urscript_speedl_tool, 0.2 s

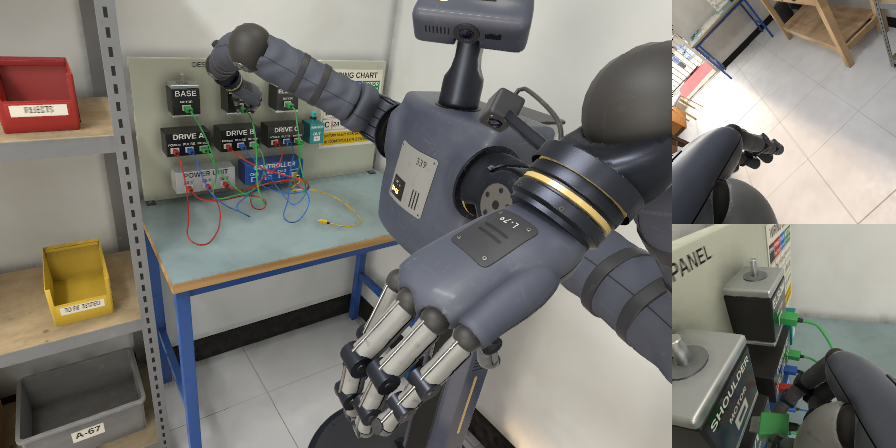R -263 336 1400, -28 79 55, 90 1 44, 7, tips 11 31 124, 17 61 126, 7 45 62, -10 43 56, -22 42 50. L 85 235 234, 0 100 0, 93 0 36, 96, tips 15 12 123, 21 -106 124, 4 -106 125, -13 -107 122, -28 -104 102. Base. Camera 666, 4 46 89, 100 -9 0

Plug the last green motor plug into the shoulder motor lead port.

speedl(in_tool([0.014, 0.002, 0.000, -0.12, -0.06, 0.42]), a=5) # right
rq_move(255) # right
set_thumb([0.000, 0.000, 0.000]) # right
set_index([0.000, 0.000, 0.000]) # right
set_middle([0.000, 0.000, 0.000]) # right
set_ring([0.000, 0.000, 0.000]) # right
set_little([0.000, 0.000, 0.000]) # right
speedl(in_tool([0.000, 0.000, 0.000, 0.00, 0.00, 0.00]), a=5) # left
rq_move(0) # left
set_thumb([0.000, 0.000, 0.000]) # left
set_index([0.000, 0.000, 0.000]) # left
set_middle([0.000, 0.000, 0.000]) # left
set_ring([0.000, 0.000, 0.000]) # left
set_little([0.000, 0.000, 0.000]) # left
set_base([0.000, 0.000, 0.00])
